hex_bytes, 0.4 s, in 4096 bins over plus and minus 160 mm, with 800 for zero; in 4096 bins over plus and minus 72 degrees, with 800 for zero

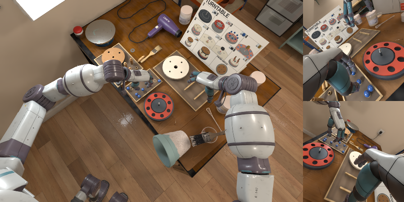R 239 792 345, 0 100 0, -61 0 80, 119, tips 21 -14 151, 30 130 153, 6 130 154. L -62 870 404, 0 100 0, -91 0 -43, 35, tips 21 -31 153, 33 -86 154, 9 -86 155. Base. Camera 1695, -1 94 34, 100 1 0

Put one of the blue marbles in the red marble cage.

80080080080080080000080080080080080080080080080080080084D800800800AF0800800800800800800800800800800800800
